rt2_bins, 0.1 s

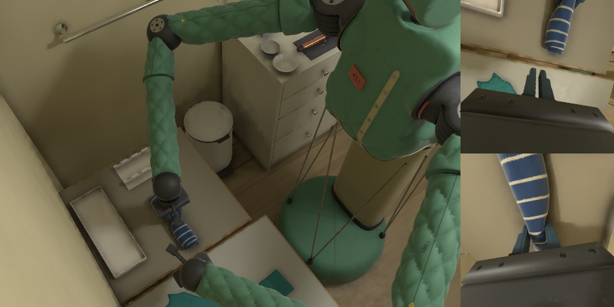R 721 -164 829, 1 0 -100, 100 1 1, 28. L 767 28 880, -9 -44 -89, -99 -1 10, 7. Base. Camera 908 455 2224, -29 -44 -85, -84 55 0

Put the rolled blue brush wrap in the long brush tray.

0 128 128 130 128 128 128 196 128 128 128 128 128 128 235 128 128 128
